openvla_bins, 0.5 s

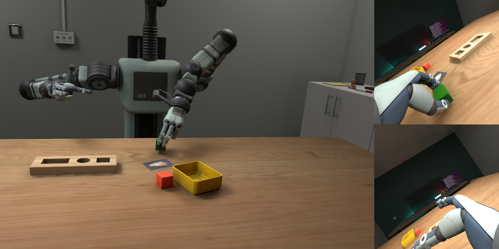R -338 -102 980, 90 17 -40, -42 8 -91, 81, tips 13 -11 103, 20 89 104, 5 89 105, -9 34 56. L -75 53 942, -39 92 7, -9 -11 99, 25, tips 13 -20 104, 20 -58 105, 5 -57 105, -8 -36 47. Camera 332, 6 -96 -26

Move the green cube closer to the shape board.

128 128 128 128 128 128 255 128 128 128 128 128 128 128 128 128 128 128 128 128 133 129 136 129 128 32 128 128 128 128 128 128 128 128 128 128 128 128
